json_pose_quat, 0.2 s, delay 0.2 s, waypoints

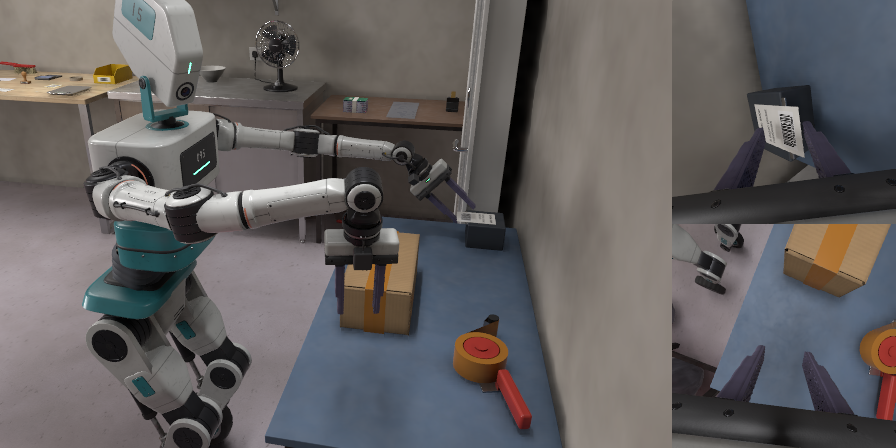R 595 -329 179, -4 17 -99, 97 24 0, 57. L 809 386 92, 74 -1 -67, -67 1 -74, 57. Base. Camera 724 -1245 773, -17 89 -42, 98 19 1
{"right": {"position": [0.595, -0.329, 0.179], "rotation": [0.067, -0.615, -0.784, -0.054], "gripper": 0.057}, "left": {"position": [0.809, 0.386, 0.092], "rotation": [0.285, -0.643, 0.649, -0.290], "gripper": 0.057}, "base": [0.000, 0.000, 0.000]}

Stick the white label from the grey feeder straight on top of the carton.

{"right": {"position": [0.596, -0.330, 0.179], "rotation": [0.070, -0.612, -0.786, -0.054]}, "left": {"position": [0.809, 0.386, 0.093], "rotation": [0.284, -0.646, 0.648, -0.288], "gripper": 0.017}, "base": [0.001, 0.000, 0.000]}
